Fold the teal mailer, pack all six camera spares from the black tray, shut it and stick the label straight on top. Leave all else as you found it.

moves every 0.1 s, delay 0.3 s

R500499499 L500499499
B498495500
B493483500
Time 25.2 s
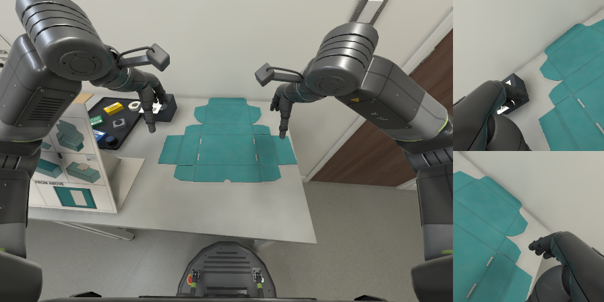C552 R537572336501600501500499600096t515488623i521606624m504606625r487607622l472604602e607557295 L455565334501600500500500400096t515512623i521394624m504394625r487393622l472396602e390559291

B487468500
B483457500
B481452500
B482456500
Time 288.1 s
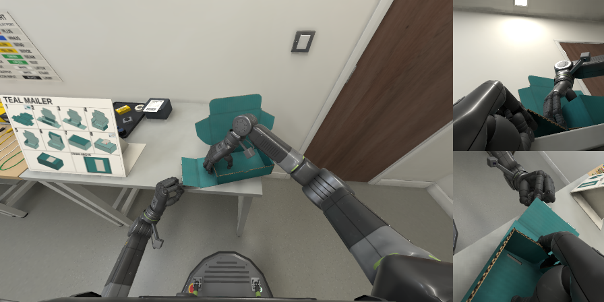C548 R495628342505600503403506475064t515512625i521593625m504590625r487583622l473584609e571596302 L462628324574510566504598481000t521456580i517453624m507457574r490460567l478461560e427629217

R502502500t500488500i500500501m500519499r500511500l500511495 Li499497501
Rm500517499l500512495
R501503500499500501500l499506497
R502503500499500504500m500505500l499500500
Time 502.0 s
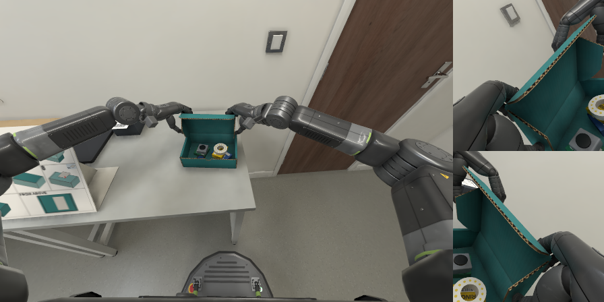C548 R506596370467592524445461574047t515516624i521578625m504577625r488578621l473580609e602566300 L460595371535591521443538427046t515483624i520423625m504423625r488422622l472420609e381557284

R500504493506500500500 L501505493506500500500
R500504493506500500500 L501505493506500500500t501499501
R500505493506500500500 L501505493506500499500
R500504492505500500500i499498499 L500505492505500499500i500503500
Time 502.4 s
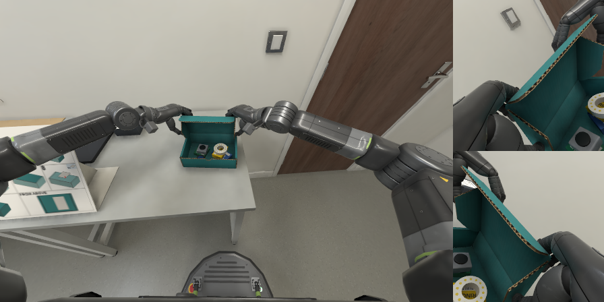C548 R506597369467590529445457572047t515516624i522578626m504577625r488578621l473580609e603569299 L460597370535590526443542429046t515483624i521422625m504423625r488422622l472420609e379558282

R500504493505500500500 L501505492505500500500t502498500
R499504493505500500500t502503499 L501504493505500500500
R499504494504500500500 L501504493504500500500
R500504494504500500500 L501504493504500500500
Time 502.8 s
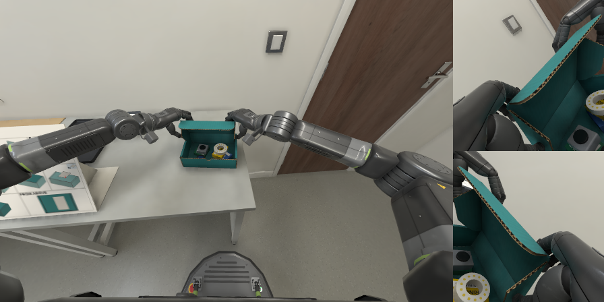C548 R506599367468588536445452569047t514516625i521577626m504577625r488578621l473580609e605573297 L460598368536587533444548433046t515484625i521423625m504423625r488422622l472420609e377559279

R500504494504500500500 L501504493504500500500
R500504494504500500500i501499500 L501505494504500500500
R500503494503500500500t503502500 L501504495503500500500
R500504494503500500500 L501504495503500500500
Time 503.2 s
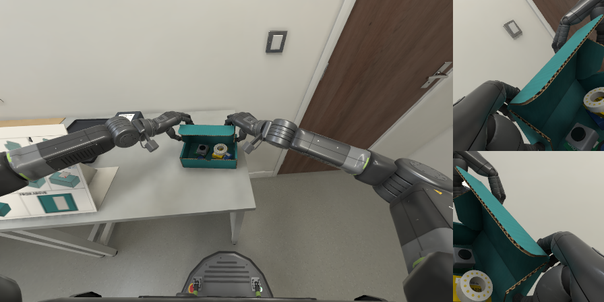C548 R506601365468585541445447565046t514517624i520577625m504577625r488578621l473580609e606578294 L460600365535585539444553436045t515483625i521423625m504423625r488422622l472420609e376562276

R500504495503500500500 L500504495503500500500
R499505494503500500500 L500505494503500500500
R499504495 L500505495
R500503495502500500500 L501504495502500500500
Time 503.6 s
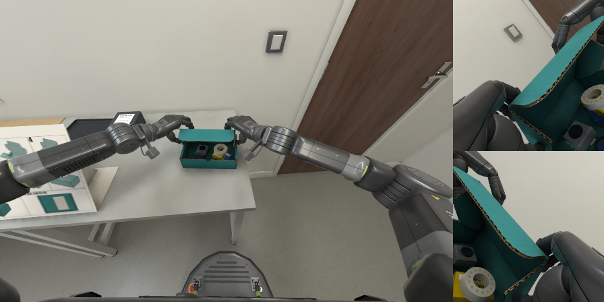C548 R506602363468583545445445563046t515517624i521577625m504577625r488578621l473580609e606580293 L460602364535583542444555439046t515484625i521423625m504423625r488422622l472420609e375565274

R500501497 L501502497
Lt502499499i499502500
hold
hold
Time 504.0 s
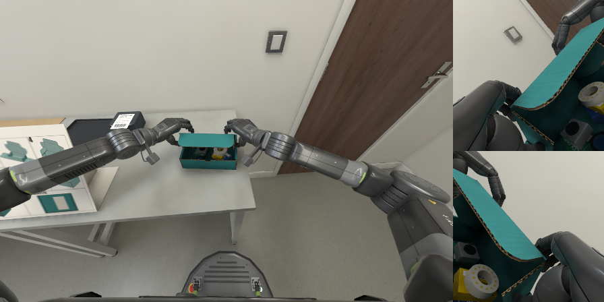C548 R506604362468582548445443561046t515516624i521577625m504577625r488578621l473580609e606584291 L460604362536582546444558441046t515483625i521423625m504423625r488422622l472420609e375569272

R501500499t502499501i500502500m500503500r500502500l500503500e501497501 L500500498499500500500t502503500i500499500m500497500r499497500l500497500
R502500498t502498501i500503500r500503500 L499499497498500500500
R503501498t502494500i499507500m500505500r500505500l500505500 L498499496497500500500t502507501i501495500m500494500r500494500l501497500
R503500499500500499500t502497500i500503500m500501500r500502500l500501500 L498498496495500501500t502504501i501498500m500498500r500498500l500498500
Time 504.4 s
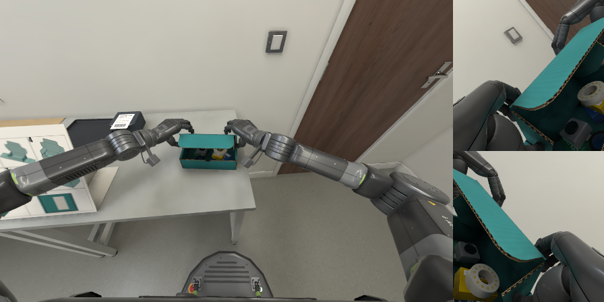C548 R505604361468582548445443561046t515516624i521577625m504577625r488578621l473580609e606584291 L460604362536582546444558441046t515484624i520422625m504423625r488422622l472420609e375569272

R504499500498500498500t502492500i500506500m500506500r500506500l500502500 L498496495493501502500t501507500i501495500m500495500r500495500l501498500
R505498502496500498500t501495500i500502500m500503500r500502500l500502500 L497494495490502503500t500503500m500497500r500498500l500497500e500471508
R507497504493499496500t499492500i500506500m500507500r500507500l500505500 L497492495486503505500t499503500i501495500m500495500r500496500l500496500e502467510
R508497505490498494500t498498500i500503500m500503500r500503500l500504500 L498489495484503506500t499501500i501497499r500497500e504472511
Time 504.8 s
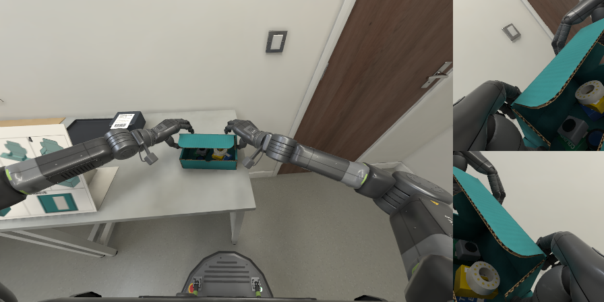C548 R506605361468582548445443561056t516511625i521583625m504582625r488582621l473584609e607583291 L459604361535584541443554438057t516490625i521417626m504418625r487417622l472416609e374566272

R508495506487497493500t498495500i500507500m500507500r500507500l500504499 L500487494482504507500l500498500
R506497506486497493500t499498500i500503500m500504500r500504500l500504499 L500488494481504507500
R505495507487496494500t500494500i500506500m500506500r500507500l500507497 L501487495481503507500i500502500l500499500
R504497507488496496500t500497500i500503500r500503500l499505498 L502488495482501506500
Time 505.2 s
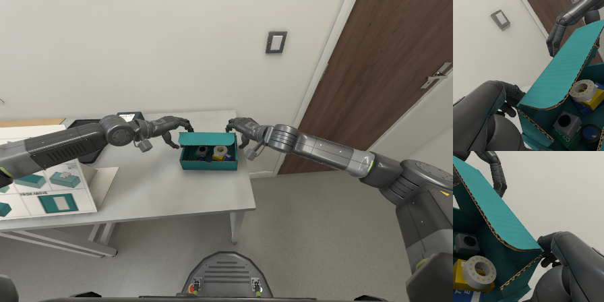C548 R509604363473588538440454565069t516505625i521588625m504588625r488588622l473590609e607575294 L458602359531592523438538431067t516493624i522410625m504413625r487413622l472412609e375555275

R504499508489496497500t500494500i500506500m500506500r500506500l499506498 L503489496483499505500i499502501
R502500510491495498500t500497500i500503500m500503500r500503500l500503499 L503489496483498505500i499502501
R501503512492493499500t500494499i500505500m500506500r500506500l500504498 L504489496483497505500i500503501
R500505515492492500500t500497500m500503500r500503500 L504490496483496505500e515485516
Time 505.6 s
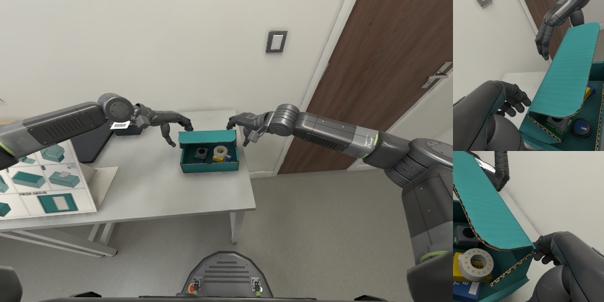C548 R511604365478595520434470569080t515499625i521594625m504594625r488595622l472596607e606564298 L458597356523597498434514426067t515493624i521411625m504413625r487412622l472410609e378550281

R500507516492492500500t500494499i500504500m500506500r500506500l500505497 L505490496485495505500i500503500
R499508516493492500500t500498500m500502500r500502500l500502499 L505491496487494505500i500502500
R499511514494492499500t500496499i500505499m500505500r500505500l500504498 L506494495491494506500
R499509511495493500500t500497499m500504500 L508494496494494507500
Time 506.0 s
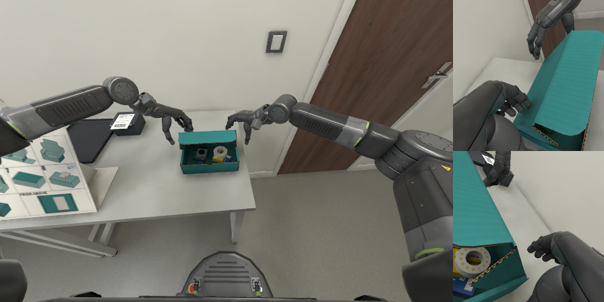C548 R511606371479598505426480565094t515492624i521601625m504601625r488602622l472601604e598562303 L459594354517595474438490422066t515493624i521413626m504413625r487412622l472410609e385545289

R499509507495495500500 L512495496496493508500
R500510503496496501500 L517495496497492508500t500498500i501503500m500503500r500502500l500502500
R499511500496497501500 L521496497497492508500t500494500i500502500m500502500
R499512498496498501500 L524496498497492508500t500486500i500506500m500503500r500504500l500503500
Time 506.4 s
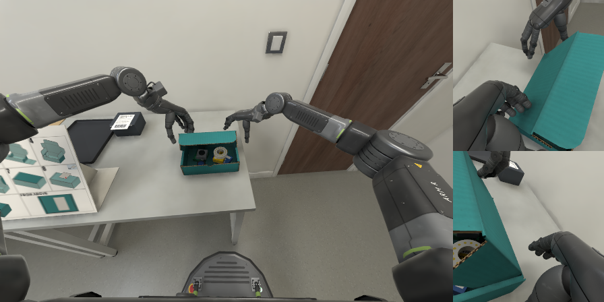C548 R511610375479598496421485559096t515489623i521605625m504606625r487607622l472604603e592565306 L461592353513593466445478419065t515493624i521414626m504413625r487412622l472410609e388542291

R497513497496499501500 L527497498498491508500t502474497i500512499m500506499r500505500l500504500
R497512497497499501500 L527498498499491507500t503466493i500517498m500508498
R497510497498499501500 L527499498500492506500i500516498m500511499r500502500e525486513
R497508497498500501500e497504501 L528499498501492505500t503481495m500508499r500506500l500505500
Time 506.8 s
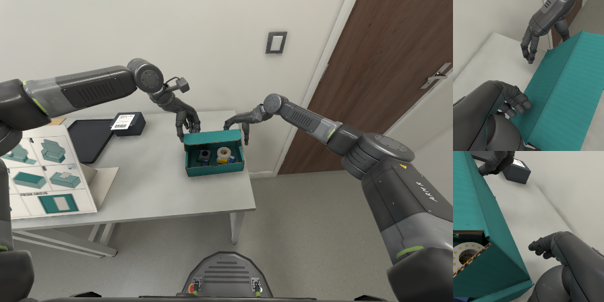C548 R510615376478597489418488557096t515488623i521605625m504606625r487607622l472604602e588568308 L469590352507593463458469415055t514486625i521417625m504416625r487415622l473414609e395537296

R496507497499500501500t505505502e498502501 L533501499503491505500t505487497i501510499m500503500r500505500
L538502499503491505500t506494500i501503500m500498501r500503500l500503500
Rt509509504 L539504500503492505500t507497501i501495501m500496501
Rt511510505 L537506500504493505500i501493501
